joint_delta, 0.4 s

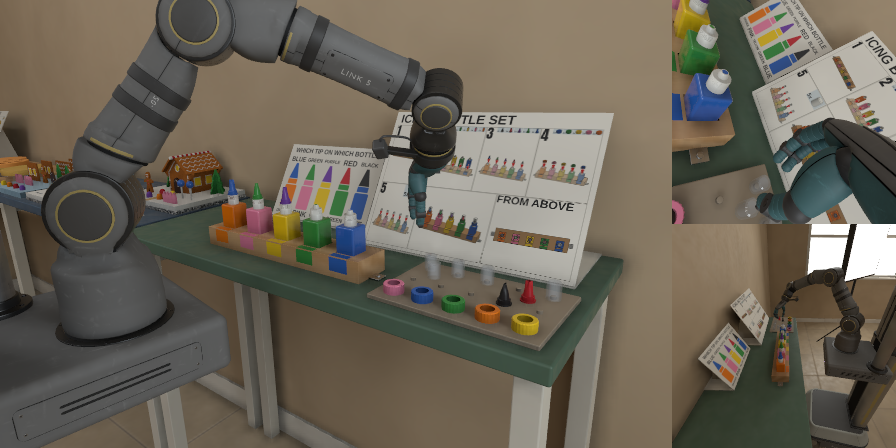R joints 29 28 -6 87 44 65 -98, 498 -164 116, -1 1 -100, 71 70 0, 32, tips 12 17 104, 20 61 105, 6 62 105. Torso joints 509. Base. Camera -98 -661 329, 62 74 -28, 76 -65 -4

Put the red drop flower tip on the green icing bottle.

R569674473290526508552500t500500500i500501500m500500500 B500500500
